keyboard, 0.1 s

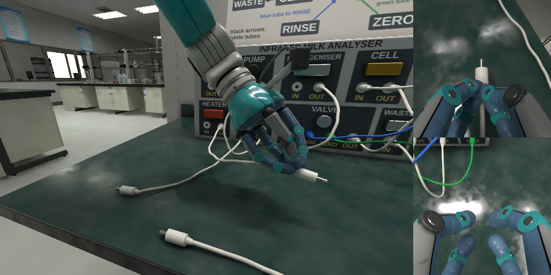R 469 -33 137, 18 82 54, 49 40 -77, 22, tips 0 -18 123, 18 0 123, 0 18 123, -18 0 123. L 124 113 219, 54 71 -46, -8 -50 -86, 0, tips 0 2 122, 6 0 124, 0 -10 123, -9 0 123. Base. Head 19 19. Camera 195, 0 33 95, 100 0 0

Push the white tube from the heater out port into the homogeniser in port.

L> r4 w3 q3 thumb 0 -1 -1
